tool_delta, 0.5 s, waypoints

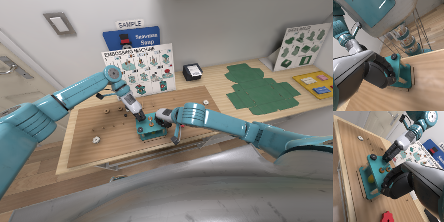R -15 490 235, -4 100 3, -77 -5 64, 18, tips 15 31 124, 24 64 125, 7 64 125. L -143 491 274, 5 100 -3, -76 5 65, 17, tips 16 -31 124, 23 -63 125, 6 -64 124. Base. Camera 623, 0 85 53, 100 0 0

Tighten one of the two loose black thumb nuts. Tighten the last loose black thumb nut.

R500501500500494616485t502510497i499495499m499496498 L499498499500507616485t499483494i499506498m500506497 B500500500
